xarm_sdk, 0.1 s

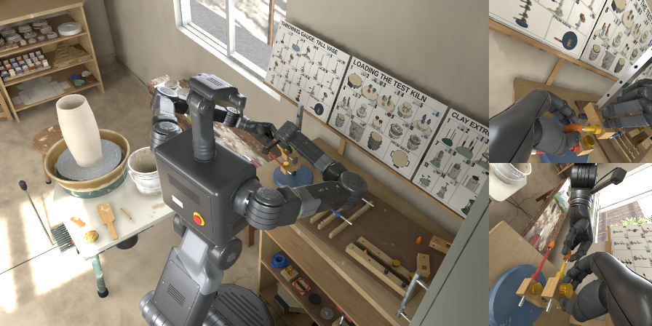R 468 51 192, 42 -16 -89, 35 94 0, 18, tips 15 31 124, 24 65 125, 7 63 125, -10 41 58, -21 40 52. L 490 141 162, -23 -90 -36, -97 25 0, 8, tips 16 -35 124, 23 -59 125, 6 -57 125, -10 -43 56, -22 -41 51. Base. Camera -613 -739 1315, 54 51 -67, 69 -72 0
right.set_servo_cartesian([467.6, 51.0, 191.9, -179.7, 26.5, 159.8])
right.set_gripper_position(159)
right.move_thumb(14.6, 31.0, 124.4)
right.move_index(23.6, 65.2, 125.5)
right.move_middle(6.5, 62.6, 125.4)
right.move_ring(-9.6, 40.8, 57.5)
right.move_little(-21.5, 40.5, 52.1)
left.set_servo_cartesian([490.5, 141.2, 161.7, 180.0, -68.7, -104.3])
left.set_gripper_position(71)
left.move_thumb(15.8, -34.9, 124.5)
left.move_index(23.3, -58.8, 125.3)
left.move_middle(6.2, -57.0, 125.4)
left.move_ring(-9.9, -42.6, 56.0)
left.move_little(-21.8, -41.2, 51.2)
base.move(0.0, 0.0, 0.0)

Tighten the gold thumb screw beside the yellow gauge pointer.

right.set_servo_cartesian([467.5, 52.1, 191.9, -179.5, 27.0, 139.7])
right.set_gripper_position(27)
right.move_thumb(16.3, 41.7, 122.1)
right.move_index(23.1, 60.2, 124.2)
right.move_middle(6.3, 57.6, 123.4)
right.move_ring(-9.6, 41.0, 57.4)
right.move_little(-21.2, 40.5, 52.0)
left.set_servo_cartesian([490.6, 141.4, 161.6, 179.9, -68.7, -104.3])
left.set_gripper_position(0)
left.move_thumb(17.0, -44.8, 121.5)
left.move_index(22.5, -54.8, 124.0)
left.move_middle(5.9, -52.1, 123.9)
left.move_ring(-10.2, -42.9, 56.4)
left.move_little(-21.4, -41.2, 51.4)
base.move(-0.2, -0.2, 0.0)
